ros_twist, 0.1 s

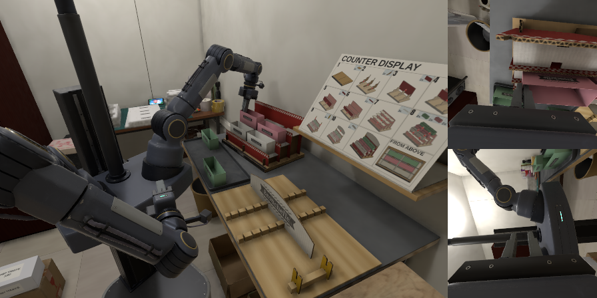R 278 2 190, -89 45 0, 0 0 -100, 22. L 31 709 174, -8 -25 -97, 95 -30 0, 2. Base. Camera 759 -250 585, -60 64 -47, 74 67 -4

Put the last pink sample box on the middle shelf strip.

right_twist: {linear: {x: 0.000, y: 0.000, z: 0.000}, angular: {x: 0.00, y: 0.00, z: 0.00}}
right_gripper: {position: 0.022}
left_twist: {linear: {x: 0.002, y: 0.001, z: -0.059}, angular: {x: 0.00, y: 0.00, z: 0.00}}
left_gripper: {position: 0.000}
cmd_vel: {linear: {x: 0.000, y: 0.000}, angular: {z: 0.00}}
